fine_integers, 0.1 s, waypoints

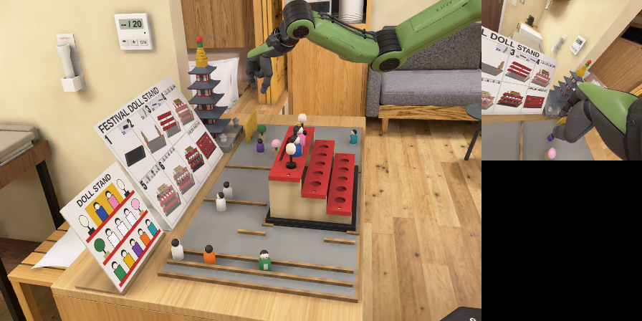R 513 -575 258, 4 -13 -99, 15 -98 13, 11, tips 15 28 124, 15 65 126, 6 43 74, -10 40 66. Base. Camera 1117 356 592, -44 -78 -45, -85 52 -7
51303,-57508,25830,30004,2261,438,1109,1503,2822,12433,1544,6515,12561,628,4347,7419,-994,4035,6583,0,0,0

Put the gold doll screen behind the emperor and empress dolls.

51324,-57539,25793,30034,2290,477,1127,1505,2797,12497,1529,6553,12566,620,4372,7465,-993,4035,6593,3606,-303,-1812
